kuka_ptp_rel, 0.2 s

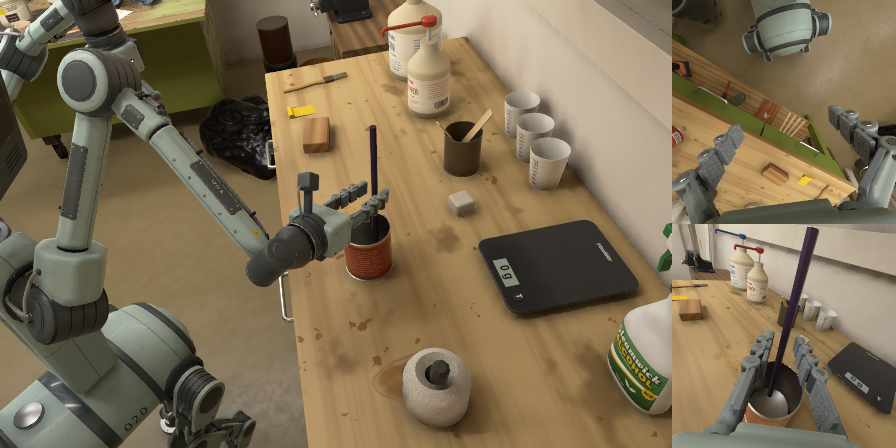R joints 145 -2 109 125 117 87 -127, 501 -500 1015, 97 1 -26, 1 -100 0, 32. L joints 122 9 -71 83 -58 114 -93, 404 -56 1082, 0 0 -100, 0 100 0, 116. Torso joints 230. Camera -21 -898 1591, 53 49 -69, 59 -80 -12

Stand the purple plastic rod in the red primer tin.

R: PTP_REL {A1 0.55, A2 0.23, A3 -1.22, A4 0.89, A5 -1.18, A6 1.01, A7 -0.49}
R: GRIP(59.7)
